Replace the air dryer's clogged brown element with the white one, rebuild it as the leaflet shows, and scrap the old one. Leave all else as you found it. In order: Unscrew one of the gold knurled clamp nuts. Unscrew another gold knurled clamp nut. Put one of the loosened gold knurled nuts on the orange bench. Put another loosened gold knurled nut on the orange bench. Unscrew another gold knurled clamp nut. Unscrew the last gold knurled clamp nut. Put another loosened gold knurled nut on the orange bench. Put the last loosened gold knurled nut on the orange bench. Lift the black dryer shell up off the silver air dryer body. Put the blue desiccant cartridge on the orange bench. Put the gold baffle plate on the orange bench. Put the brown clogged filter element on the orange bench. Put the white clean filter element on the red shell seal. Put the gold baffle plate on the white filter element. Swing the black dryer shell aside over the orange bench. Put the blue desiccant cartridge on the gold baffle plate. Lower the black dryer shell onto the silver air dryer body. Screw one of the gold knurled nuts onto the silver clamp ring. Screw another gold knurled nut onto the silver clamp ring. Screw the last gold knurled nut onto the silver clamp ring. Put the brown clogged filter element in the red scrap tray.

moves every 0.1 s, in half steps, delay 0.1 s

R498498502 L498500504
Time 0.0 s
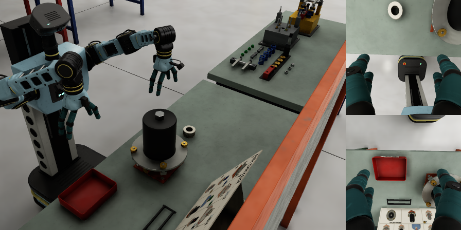C537 R426676457500600500554500584111t519434631i519566631m481566631r481434631e359655471 L495682535500600500445500416112t519566631i519434631m481434631r481566631e454661590

R498496502 L498498504
R498490502e504492502 L498490504e500492496
R498478502e504480500 L496480502e500482498
R498466504e504466500 L496466502e500468498
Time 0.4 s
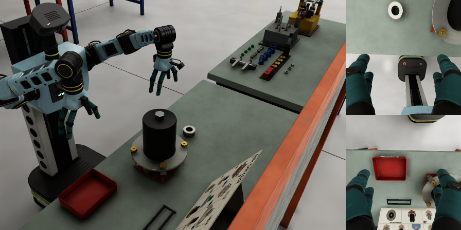C537 R426675457500600500554500584111t519434631i519566631m481566631r481434631e359655471 L495681535500600500445500416112t519566631i519434631m481434631r481566631e454661590

R498454504e504456500 L496456504e500456498
R498442502e506446503 L498444504e493448491
R498432502e509440507 L498432504e486442481
R498430502e508438505 L498432502e486442481
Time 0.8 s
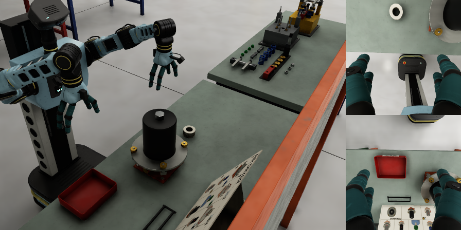C537 R426667457500600500554500584111t519434631i519566631m481566631r481434631e359648471 L495674535500600500445500416112t519566631i519434631m481434631r481566631e454654590

R498432502e508438503 L496432502e489440485
R500436502e506440501 L498438504e495442492
R500436504e506440503 L498438504e493440493
R498440504e504442502 L498442504e500442496
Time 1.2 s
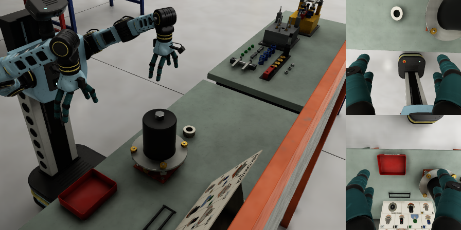C537 R426657457500600500554500584111t519434631i519566631m481566631r481434631e360638472 L495663535500600500445500416112t519566631i519434631m481434631r481566631e452644588

R498440504e504442502 L496440504e498444496
R498444502e502444500 L496444504e502446498
R498442502e504444502 L496442504e498446496
R498442502e504444502 L498444504e500446496
